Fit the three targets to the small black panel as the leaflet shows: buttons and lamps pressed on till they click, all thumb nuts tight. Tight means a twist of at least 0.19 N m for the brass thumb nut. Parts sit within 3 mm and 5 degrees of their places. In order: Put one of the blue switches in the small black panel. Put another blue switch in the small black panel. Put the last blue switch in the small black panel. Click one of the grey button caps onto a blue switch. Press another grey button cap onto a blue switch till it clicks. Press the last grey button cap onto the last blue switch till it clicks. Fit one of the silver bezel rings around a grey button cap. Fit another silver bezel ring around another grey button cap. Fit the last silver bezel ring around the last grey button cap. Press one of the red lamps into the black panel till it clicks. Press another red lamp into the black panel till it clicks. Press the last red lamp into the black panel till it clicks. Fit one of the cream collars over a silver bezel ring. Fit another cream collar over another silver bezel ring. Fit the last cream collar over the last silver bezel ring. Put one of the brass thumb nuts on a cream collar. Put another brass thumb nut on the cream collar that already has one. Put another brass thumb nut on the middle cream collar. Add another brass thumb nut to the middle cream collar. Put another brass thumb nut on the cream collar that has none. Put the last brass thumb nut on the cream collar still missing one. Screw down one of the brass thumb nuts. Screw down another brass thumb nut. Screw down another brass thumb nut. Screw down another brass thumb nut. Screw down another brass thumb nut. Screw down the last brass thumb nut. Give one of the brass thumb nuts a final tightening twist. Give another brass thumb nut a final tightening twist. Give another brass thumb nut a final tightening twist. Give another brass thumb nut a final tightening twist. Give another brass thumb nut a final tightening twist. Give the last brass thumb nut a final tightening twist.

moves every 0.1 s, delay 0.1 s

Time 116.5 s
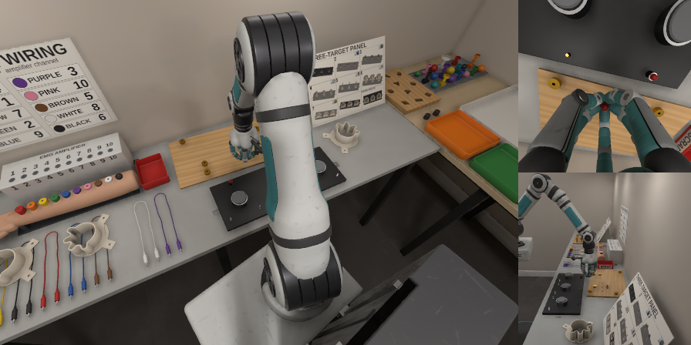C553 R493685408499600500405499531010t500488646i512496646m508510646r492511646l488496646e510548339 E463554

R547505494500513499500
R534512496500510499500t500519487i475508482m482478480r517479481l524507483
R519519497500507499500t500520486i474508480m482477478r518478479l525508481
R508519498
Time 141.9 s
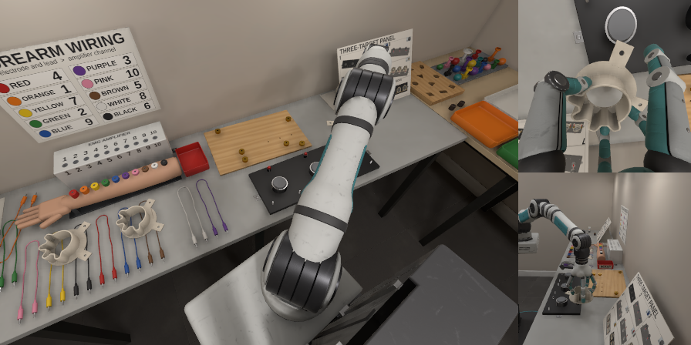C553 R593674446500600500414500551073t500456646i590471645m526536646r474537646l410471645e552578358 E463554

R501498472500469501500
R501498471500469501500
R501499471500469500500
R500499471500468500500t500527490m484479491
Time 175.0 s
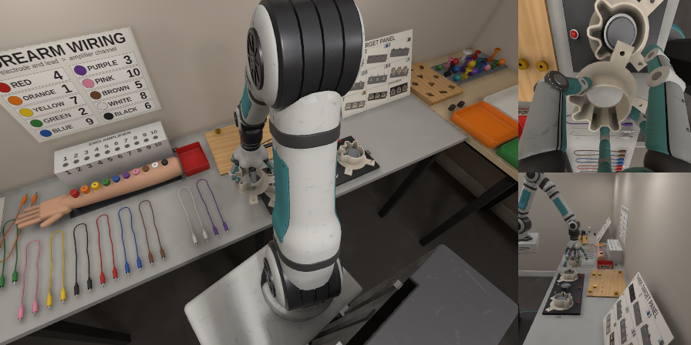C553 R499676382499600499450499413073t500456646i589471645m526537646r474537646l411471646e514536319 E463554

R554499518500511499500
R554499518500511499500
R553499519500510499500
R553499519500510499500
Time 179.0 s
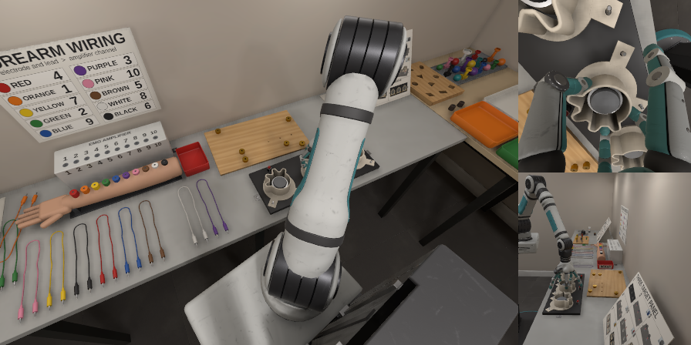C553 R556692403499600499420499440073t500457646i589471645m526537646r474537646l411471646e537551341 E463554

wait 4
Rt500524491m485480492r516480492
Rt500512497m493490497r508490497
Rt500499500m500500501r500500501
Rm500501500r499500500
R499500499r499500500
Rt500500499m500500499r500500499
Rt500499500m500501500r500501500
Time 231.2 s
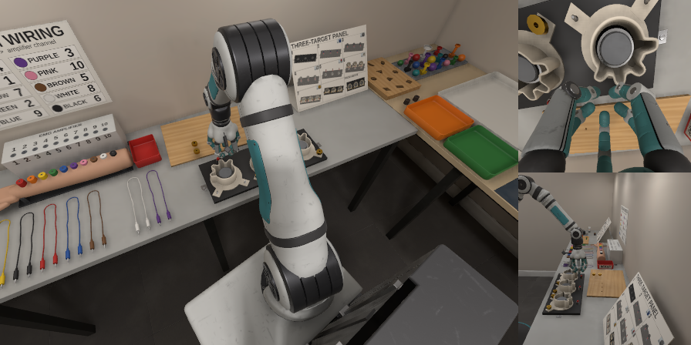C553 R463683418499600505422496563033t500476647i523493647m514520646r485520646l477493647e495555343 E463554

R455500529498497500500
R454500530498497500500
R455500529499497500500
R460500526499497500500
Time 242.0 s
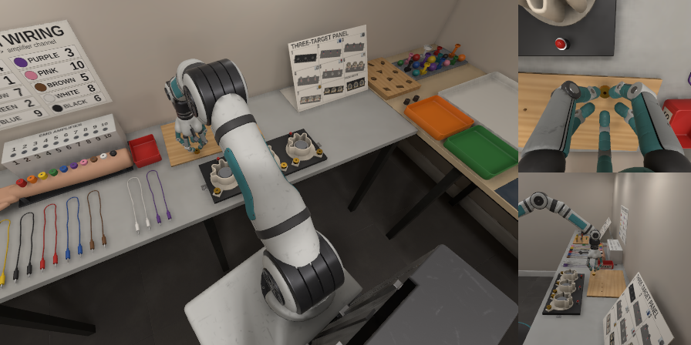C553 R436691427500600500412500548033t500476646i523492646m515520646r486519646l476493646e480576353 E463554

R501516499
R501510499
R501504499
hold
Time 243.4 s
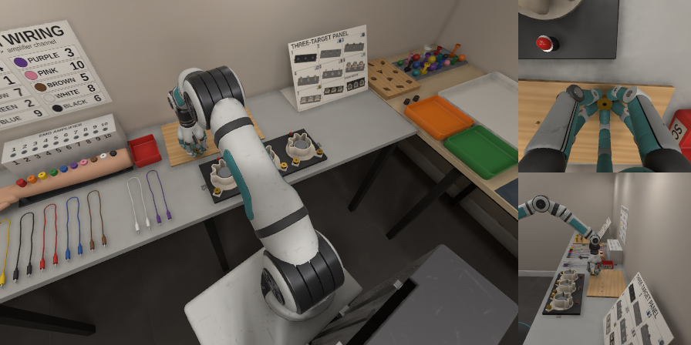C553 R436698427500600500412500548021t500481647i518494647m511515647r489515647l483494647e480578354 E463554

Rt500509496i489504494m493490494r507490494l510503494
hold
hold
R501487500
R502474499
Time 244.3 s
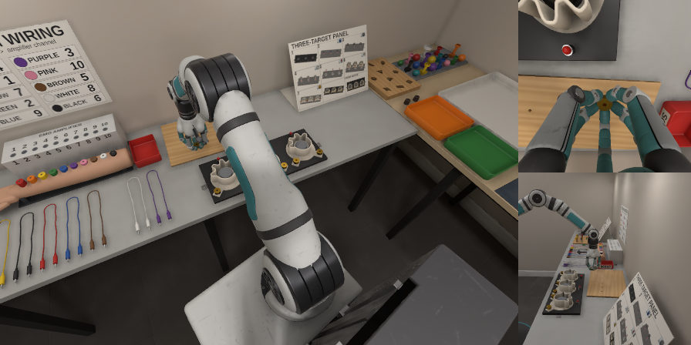C553 R441684424498600501411498546019t500482647i517494646m510514647r490514647l484495646e486564347 E463554

R540495470500497502500
R542498470500497502500t500511494i486505492m491487492r509487492l513504492
R542499469500496501500t500512494i486506492m491487491r509486491l514504492
R541499469501496501500
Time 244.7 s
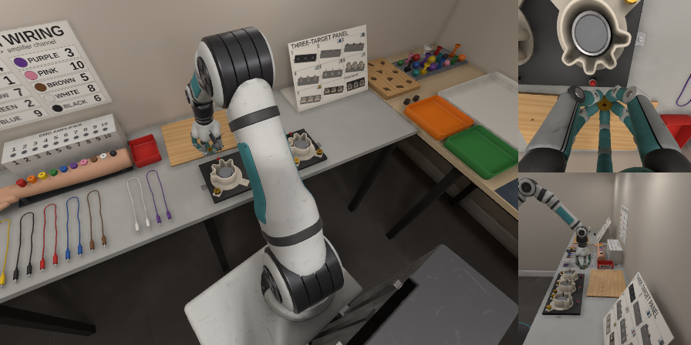C553 R458682411495600502409495542019t500482646i516494646m510514647r490514647l484495646e496551339 E463554

R541499469501497502500
R541499470500497502500
R540499471500497502500
R538501472501497501500
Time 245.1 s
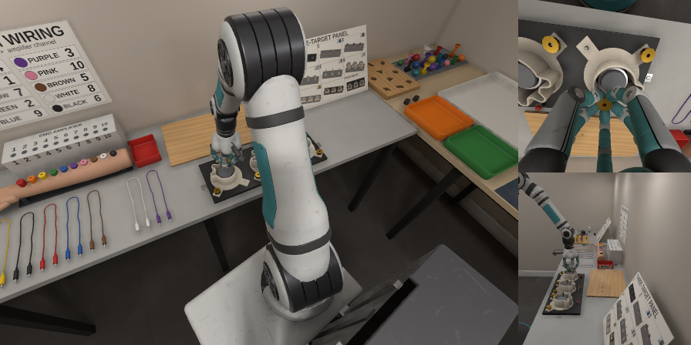C553 R477682397491600503407491536019t500483647i516494646m510514646r490514647l484495646e505543331 E463554

R531505476501497501500
R523508482
R513510491
R505510497
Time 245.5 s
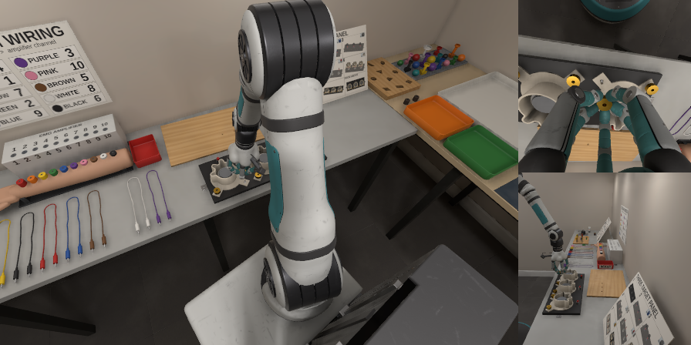C553 R487685389490599504406489534019t500483647i516494646m510514646r490514647l484495646e509541329 E463554

R501507499
hold
hold
hold
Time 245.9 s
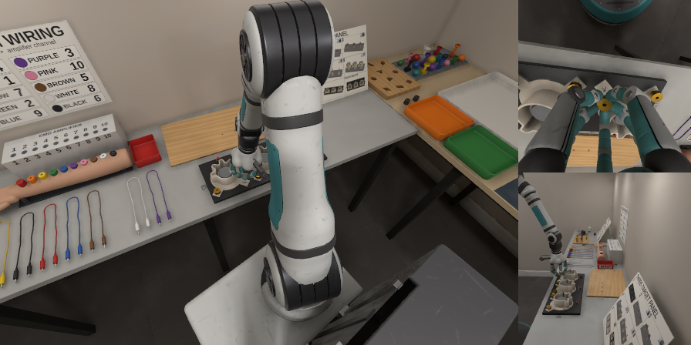C553 R487687389490599503406490534019t500483647i516494646m510514646r490514647l484495646e508542330 E463554

hold
R500506499
R500512498
R500512499
R501509500
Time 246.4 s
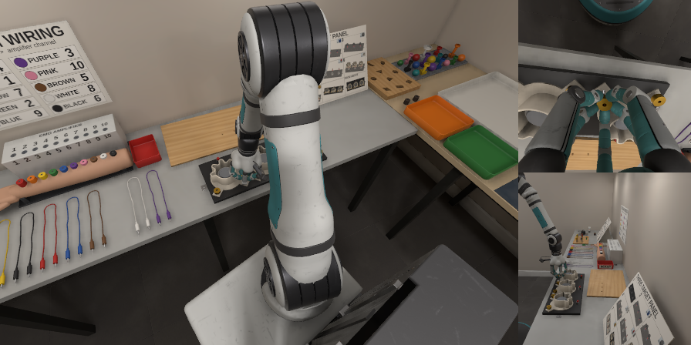C553 R487691389490599503406490534019t500483647i516494646m510514646r490514647l484495646e508544333 E463554

R501507499
R501505499i487507493l515503492
R501504499
R501504500
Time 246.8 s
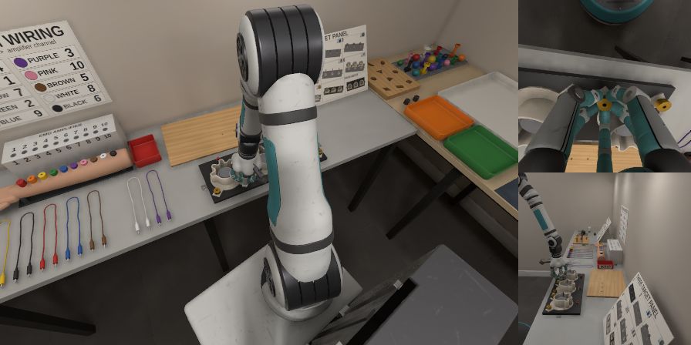C553 R487694389490599503406490534019t500482647i516495646m509514646r490514647l484495646e507545335 E463554

hold
R500500499
hold
Ri486506492m493486492l514504492
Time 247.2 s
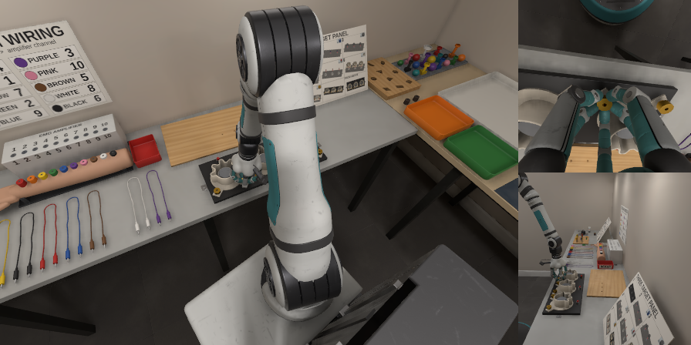C553 R487695389490599503406490534019t500482647i516495646m509514646r490514647l484494646e507546335 E463554

hold
hold
hold
R500499499
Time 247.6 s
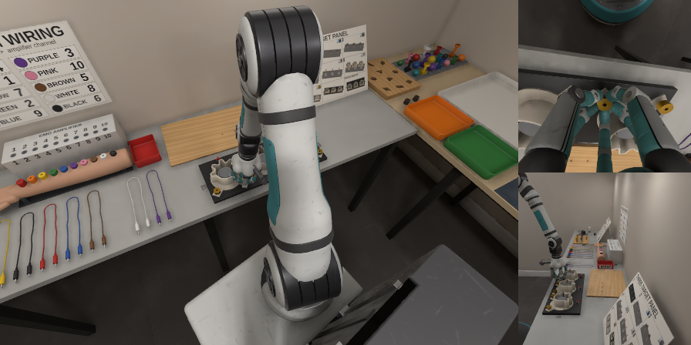C553 R487695389490599503406490534019t500482647i516495646m510514647r490514647l484495646e507546335 E463554

hold
hold
Rt500509495i490504494m494489494r507489494l511503494
Rt500503498i496502498m498496498r502496498l504501498
Rt500499500i501500500m500501500r500501500l499500500
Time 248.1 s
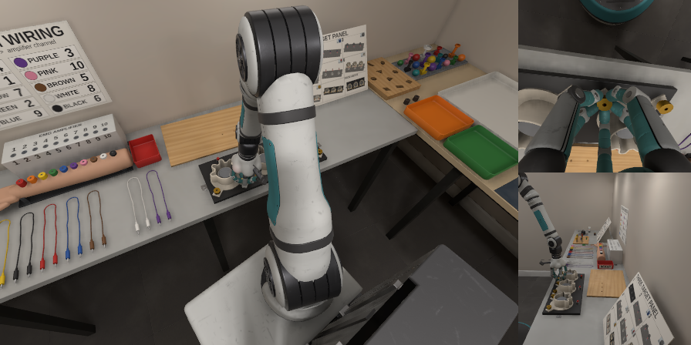C553 R487695389490599503406490534019t500482647i516494646m510514647r489514647l484495646e507546335 E463554

hold
Rt500499500i501500500m501501500r500501500
Rl499500500
Rt500497499i503499499m502502499r498502499l498499499
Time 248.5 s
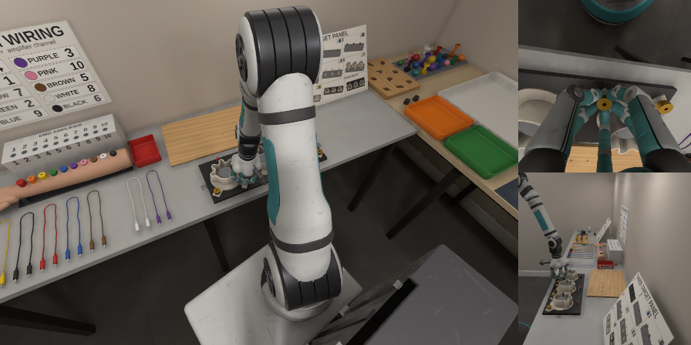C553 R487695389490599503406490534023t500480647i518494647m511516647r488516647l482494647e507546335 E463554

Rt500496499i503499499m502503499r497503499l496498499
Rt500497500i503499500m502502500
Rm502502500r499502500l498499500
hold
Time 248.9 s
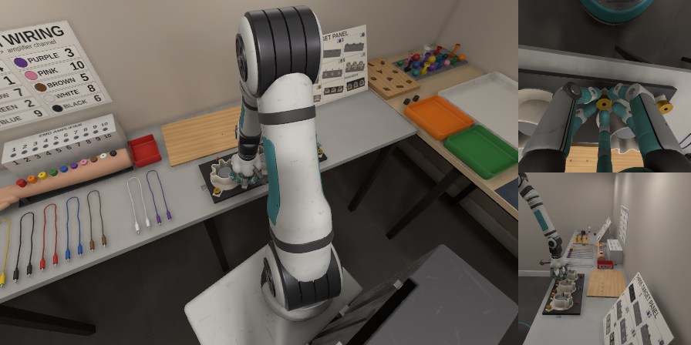C553 R487695389490599503406490534030t500477647i521493646m513518646r486519646l478493646e507546335 E463554

Ri501500500l500500501
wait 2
R501488499r500499500
R501477499
R500471499498499495500
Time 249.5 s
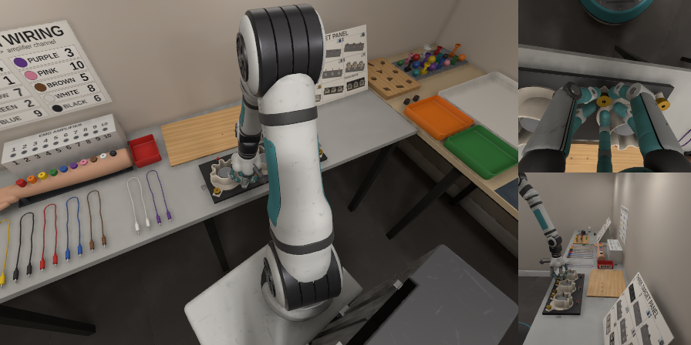C553 R487689388491600503406491534030t500477647i522493646m513519646r486519646l478493647e508543332 E463554

R499473500496499490500
R499483501497500492500
hold
R502499500
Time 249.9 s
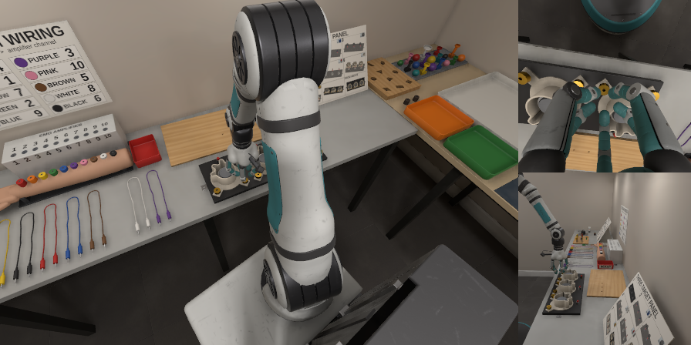C553 R487683389500600500406500534030t500477647i522493646m513519646r486518646l478493647e507541328 E463554

hold
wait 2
Rt500503500i500500501m500500501r500500501l500501501
Rt500514499i497502501m500500504r503498501l500502503
Rt500532493i502502506m501502506r501502506l491502508
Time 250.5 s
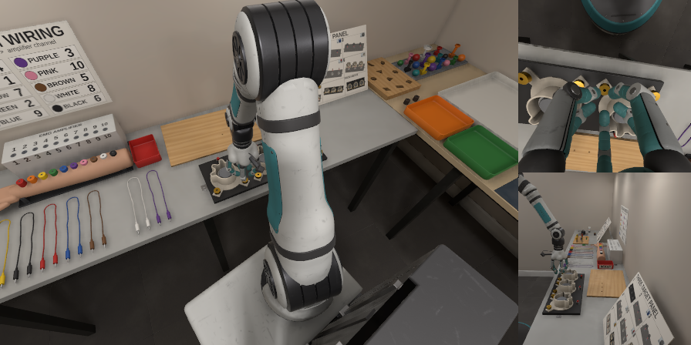C553 R487683389500600500406500534030t500478647i522493647m514519647r486518647l478493647e507541328 E463554

Rt500542485i504503508m503505508r500505508l492503508
Rt500535485i503502507m499500505r500503507l499505504
Rt500520489i499502502m499499503r502500502l503504501
Ri498502500m498498501r503497500l503502500
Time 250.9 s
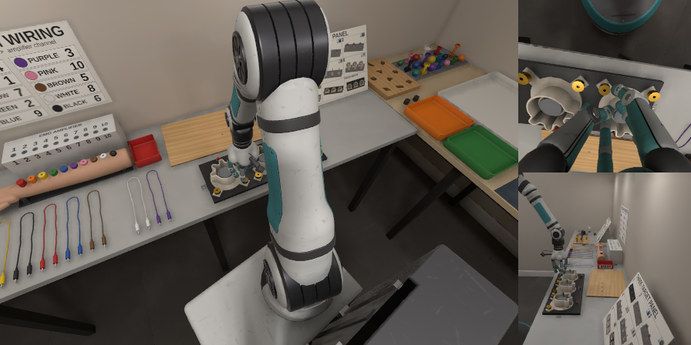C553 R487683389500600500406500534034t500520634i527495655m516523655r486523655l471497655e507541328 E463554

Rt500501499i498501499m499498499r502497498l502501500
Rt500495504i493501492m497495492r503494492l511501491
Rt500488509i496498476m495493476r502493476l506497476
Rt500484511i499497460m500499460r497500460l500494460
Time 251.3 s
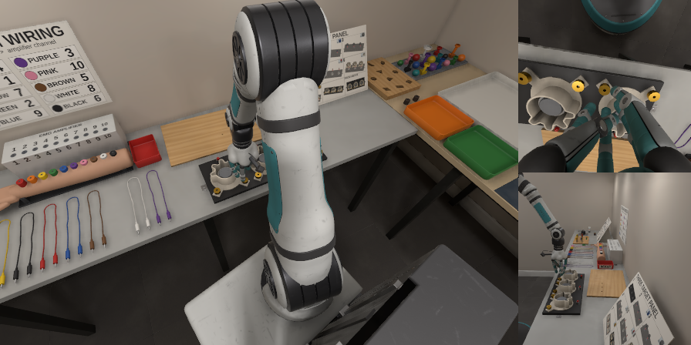C553 R487683389500600500406500534024t500522633i519497651m512517652r491516651l480499651e507541328 E463554

Rt500479513i508494462m505506461r494507461l492493465
Rt500481512i511495476m504509473r496510473
Ri508497491m502507487r498507488
Rt500496502i504499497l496498497
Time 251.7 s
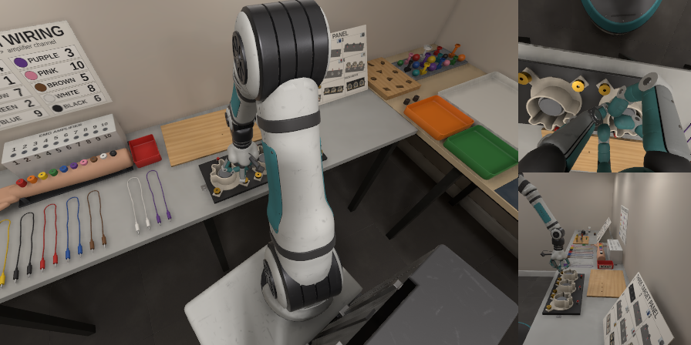C553 R487683389500600500406500534019t500502646i524492609m515520609r485521609l476492612e507541328 E463554

Ri502499499m501502499l498499496
R498497498500497500500
R494492495500491500500
R488490492500479500500
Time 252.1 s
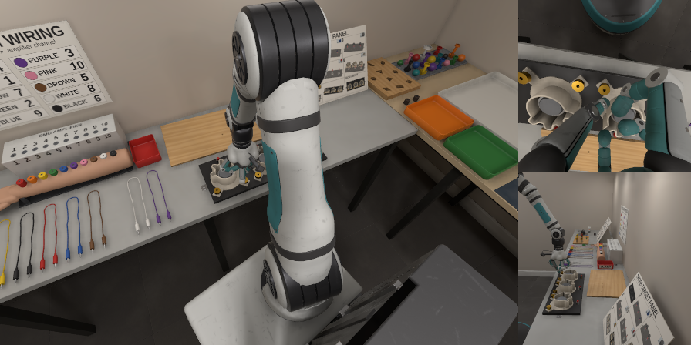C553 R486682388500600499405500530020t500500647i526492608m516522609r484521609l475492609e506540326 E463554

R483493490500464500500
R480497489500454501500
R480499488500451501500
R480499487500451500500
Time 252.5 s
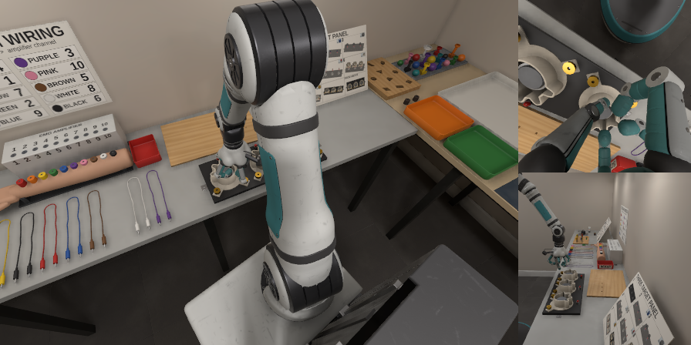C553 R479680384500600500403500475020t500500647i526491608m516522609r484521609l474492608e504539323 E463554

R480500487500450500500
R480501488500450501500
R480502488500451501500
R481505489500451501500
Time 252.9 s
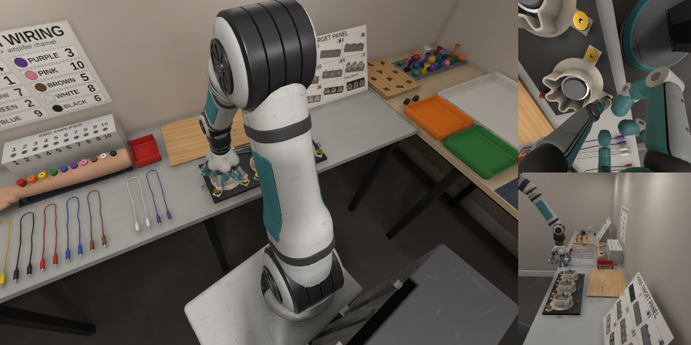C553 R470680379500600500446500416020t500500647i526491608m516522609r484522609l474492608e500539322 E463554

R483510490500450501500
R488513492500454501500
R495514496500462500500
R500515499500474500500
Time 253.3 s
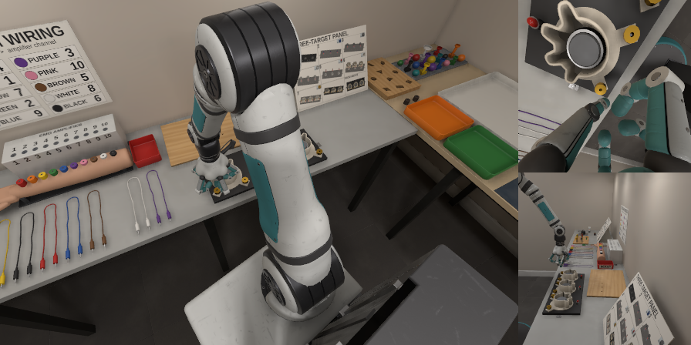C553 R463686375500600500519500402020t500500647i526491608m516522609r484522609l474492608e496542324 E463554

R501515500500488501500
R501511499
hold
hold
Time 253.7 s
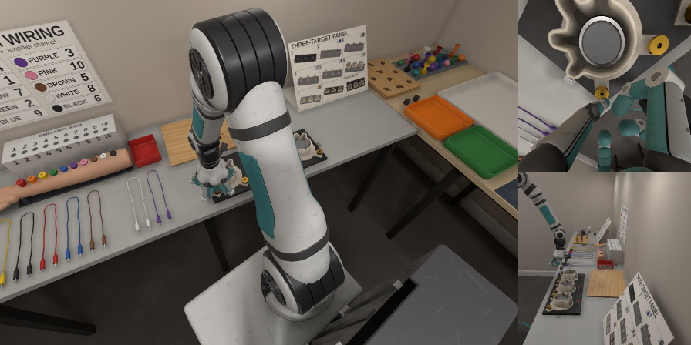C553 R463691375500600499529500404020t500500647i526491608m516522609r484522609l474492608e494544327 E463554

R501499500
hold
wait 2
R502499500
hold
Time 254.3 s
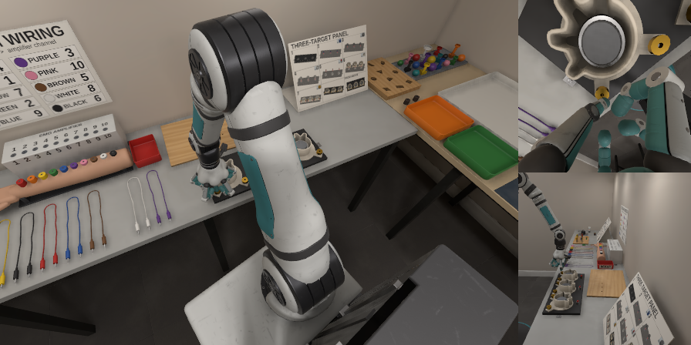C553 R463691375500600500529500404020t500500647i526491608m516522609r484522609l474492608e494544327 E463554

hold
hold
R501505500
R501509500500504500500
R499507499500522500500
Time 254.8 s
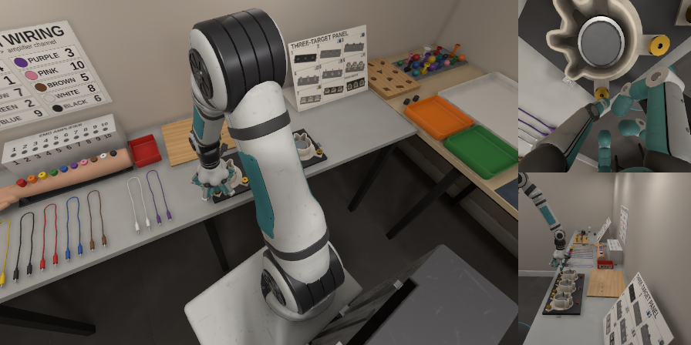C553 R463692376500600500528500404020t500501647i526491608m516522609r484522609l474492608e493545329 E463554

R498504498500541500500t500499500
R498503498500550500500
R497503499500552500500t500497501
R497503499500552500500t500496502
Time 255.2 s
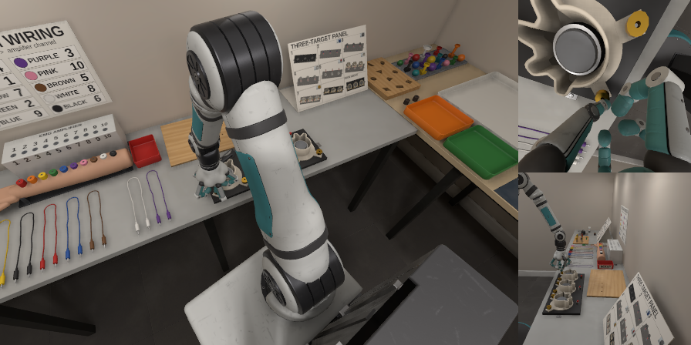C553 R462693376500600500470500405022t500503645i526491608m516522609r484522609l474492608e492545329 E463554

R497503500499552500500
R497503501499552500500t500496502
R498503502500553500500t500495503
R498503503500554500500
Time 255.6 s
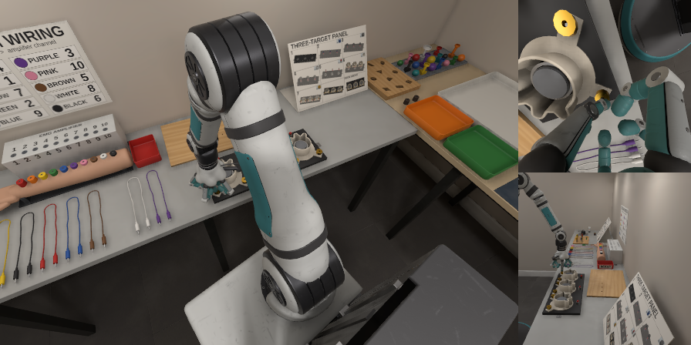C553 R461693377500600500412500453021t500502645i526491608m516522609r484522609l474492608e492546329 E463554

R499503503500554500500
R500503504500554500500t500495503
R501503504500554500500
R501504504500554500500t500494503
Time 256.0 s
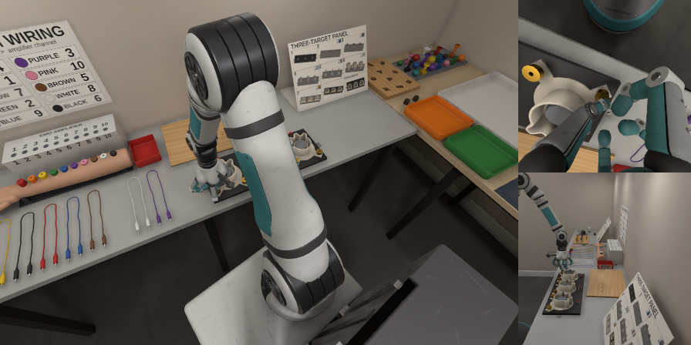C553 R461693378500600500405500530021t500502646i526491608m516522609r484522609l474492608e492546330 E463554

R502504504500554500500
R503504503500555500500
R504504503500555500500t500494503
R505504502501554500500
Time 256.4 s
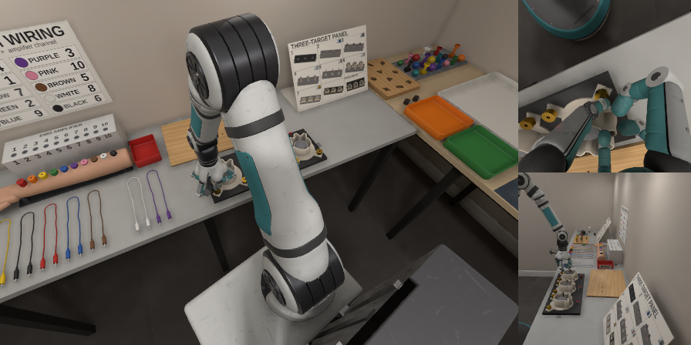C553 R461693379500600499456501590020t500501646i526491608m516522609r484522609l474492608e492546331 E463554

R505504501501554500500t500494504
R505504500500554500500
R506504499500554500500
R505505498500555500500t500493503
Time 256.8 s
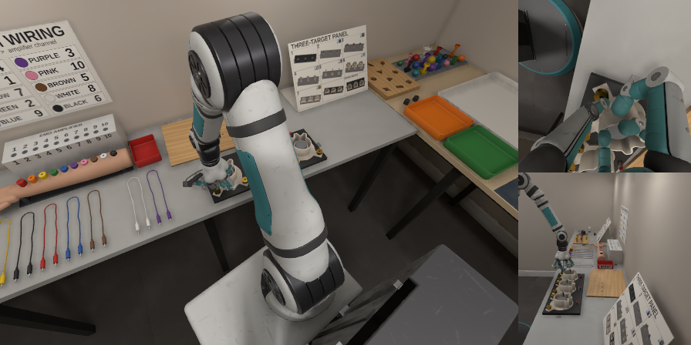C553 R463692380500600500533500594020t500501647i526491608m516522609r484522609l474492608e493546331 E463554

R505505497500555500500
R504505497500554500500
R504505496500552500500
R503504495500552500500
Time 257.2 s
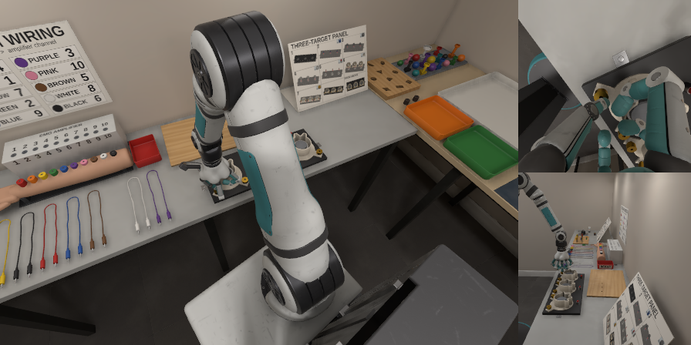C553 R464693379500600500591500542020t500500646i526491608m516522609r484522609l474492608e494545330 E463554

R502504495499552500500
R501504495499552500500
R501504495500552500500
R500504495500550500500
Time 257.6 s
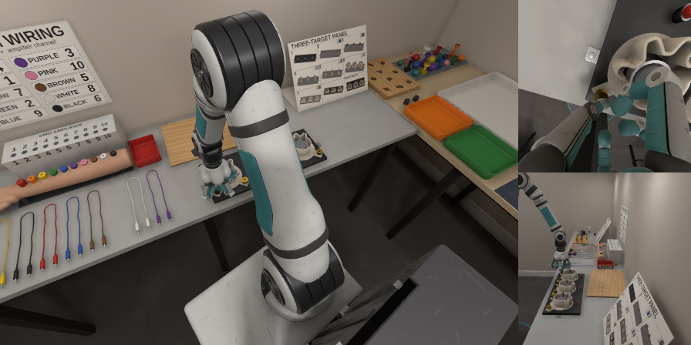C553 R464693377500600500594500467020t500501646i526491608m516522609r484522609l474492608e494545329 E463554

R500501496499534500500
R500498498t500492504
R501498500500486500500
R502499502501463500500
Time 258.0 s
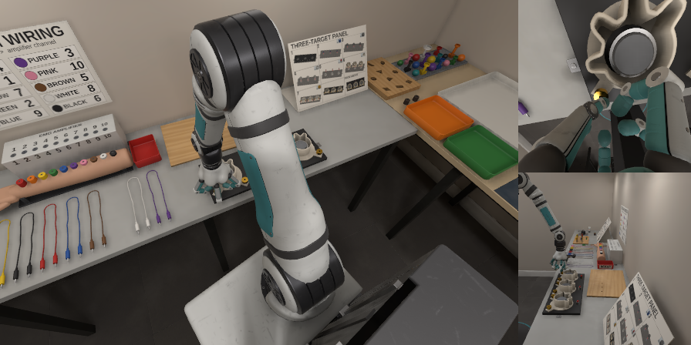C553 R464692376500600500576500435022t500497648i526491608m516522609r484522609l474492608e494545329 E463554

R502499502500452500500t500497502
R502500503500449500500
R501500503500448500500t500500501
R501500503500448500500t500499501
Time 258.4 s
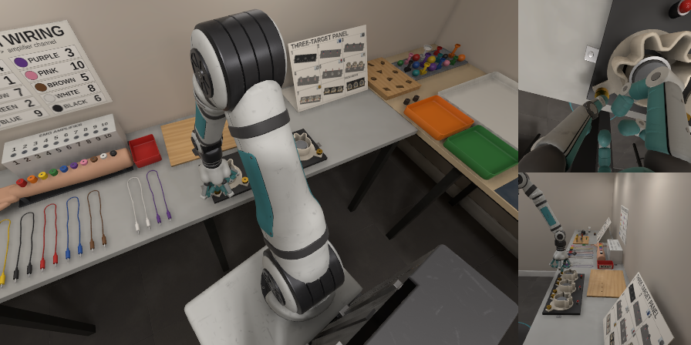C553 R464692377500600500600500500023t500496649i526491608m516522609r484522609l474492608e494545329 E463554

R500500503500449500500t500498501
R499500503500448501500t500501499
R498500503500447501500t500500499
R498500502500447500500
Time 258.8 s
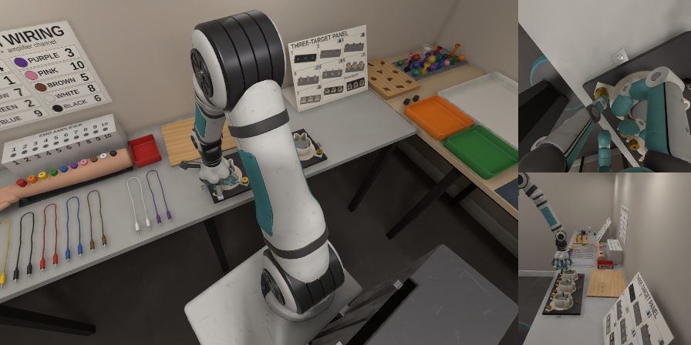C553 R464692379500600500571500571022t500497649i526491608m516522609r484522609l474492608e494545330 E463554

R498500501500447500500t500502499
R498499500500446500500t500502499
R497499500500446500500t500503499
R497499499500447501500t500502499
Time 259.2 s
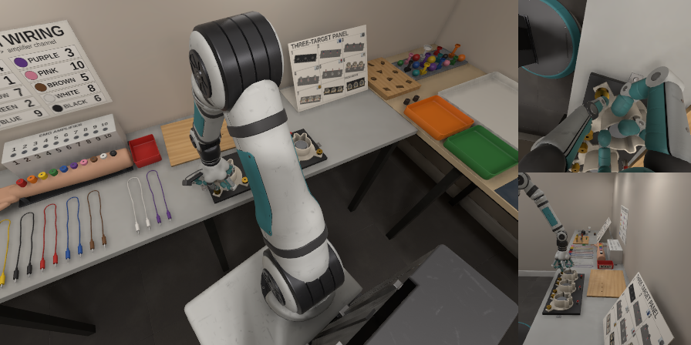C553 R462692379500600500498500600021t500499647i526491608m516522609r484522609l474492608e493546330 E463554

R497500499500447501500
R498499498500446500500
R498499497500446500500
R499499497500447501500
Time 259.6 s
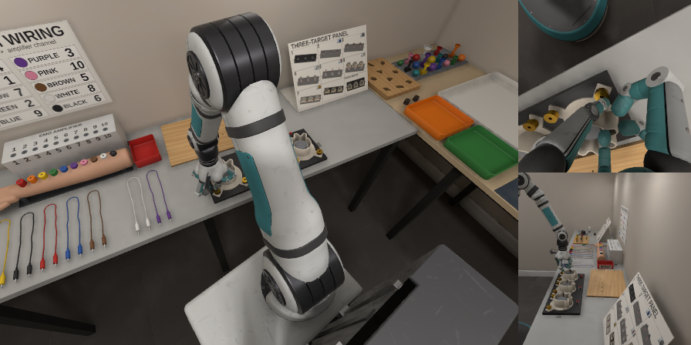C553 R461692379500600500427500568020t500500647i526491608m516522609r484522609l474492608e492546330 E463554

R500499497500447501500
R500499496501447500500
R500500497501462500500
R501500498500484500500
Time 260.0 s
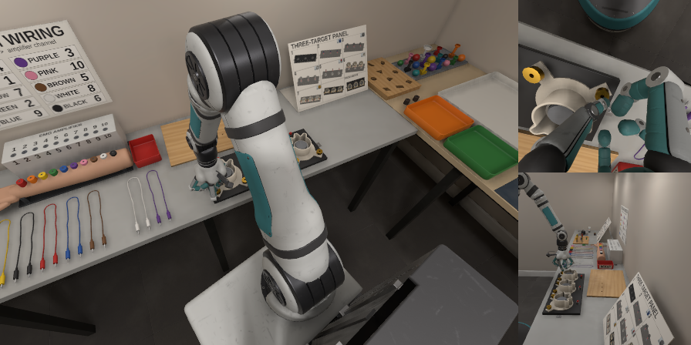C553 R460692377500600500400500498020t500500647i526491608m516522609r484522609l474492608e492546329 E463554

hold
R501499500500500500500
R501499500500499500500
R501499498500484500500
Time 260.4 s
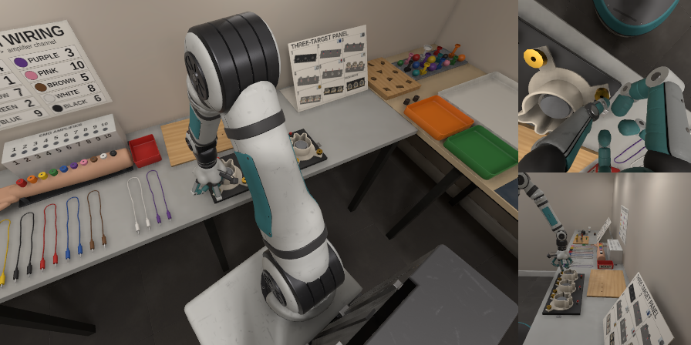C553 R460692377500600500400500491020t500500647i526491608m516522609r484522609l474492608e492546329 E463554

R502499497500463500500
R503499496500451500500
R503500497500449500500
R503500497500449500500
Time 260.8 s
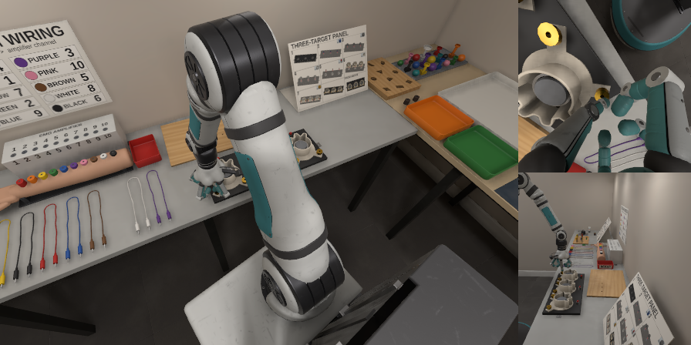C553 R461692376500600500420500440020t500500647i526491608m516522609r484522609l474492608e492545328 E463554

R504499498500448500500
R505499498500448501500
R505499499500449501500
R504499500500449500500
